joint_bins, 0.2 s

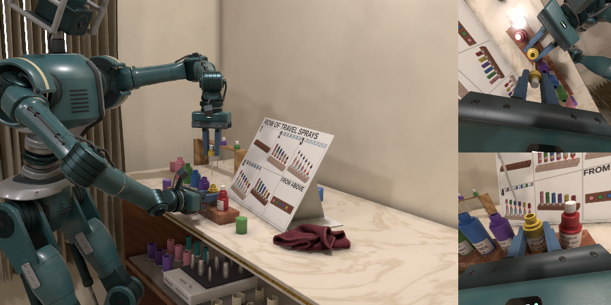R joints 61 22 -111 89 -73 -34 -40, 476 95 62, 55 83 -8, 83 -55 1, 31. L joints 100 31 -100 98 98 -83 154, 466 107 194, 0 -1 -100, -100 2 0, 22. Torso joints 410. Base. Camera 956 -1338 497, -28 94 -20, 96 29 0

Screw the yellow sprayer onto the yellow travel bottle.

128 128 128 128 128 128 128 0 125 122 128 123 127 130 138 3 128 128 128 128
